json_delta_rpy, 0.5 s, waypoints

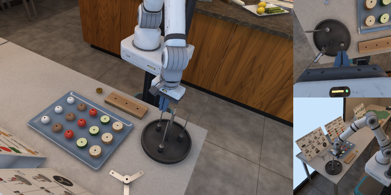R 437 336 153, 0 0 -100, 0 -100 0, 4. Base. Camera 931 534 708, -63 -35 -70, -57 82 10

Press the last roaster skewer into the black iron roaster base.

{"arm": {"position": {"x": 1.6, "y": 1.4, "z": 1.8}, "rotation": {"roll": 0.1, "pitch": 0.1, "yaw": 0.0}, "grip": 0.22}, "base": {"forward": 0.2, "left": 0.0, "turn_left": 0.0}}
